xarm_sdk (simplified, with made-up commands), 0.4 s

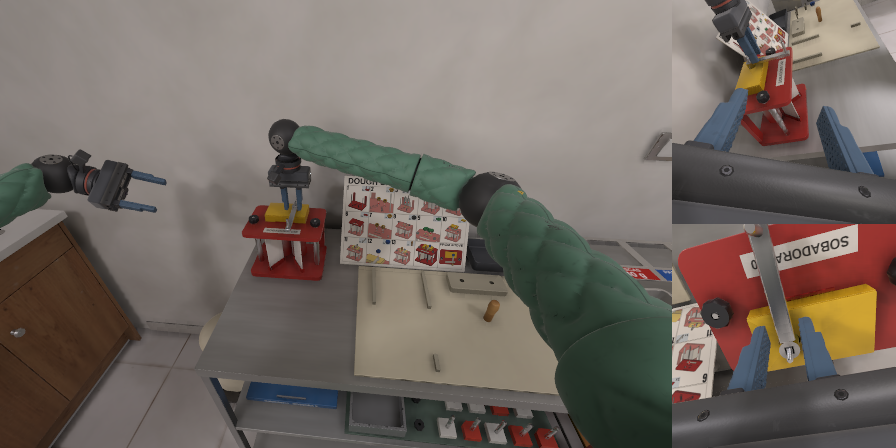R 895 -36 1099, 0 -1 -100, 29 96 0, 28. L 853 300 1197, -11 -95 -31, -79 27 -55, 65. Base. Camera 154 -14 1562, 79 -16 -59, -20 -98 0
right.set_servo_cartesian([894.8, -35.9, 1099.1, -179.8, 0.3, 163.2])
right.set_gripper_position(219)
left.set_servo_cartesian([853.5, 300.3, 1197.1, -119.3, -51.2, -163.2])
left.set_gripper_position(505)
base.move(0.0, 0.0, 0.0)

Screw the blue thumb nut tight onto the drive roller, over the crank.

right.set_servo_cartesian([867.7, -87.6, 1171.2, -179.7, 0.4, 160.5])
right.set_gripper_position(389)
left.set_servo_cartesian([852.9, 301.0, 1197.4, -119.2, -51.2, -163.2])
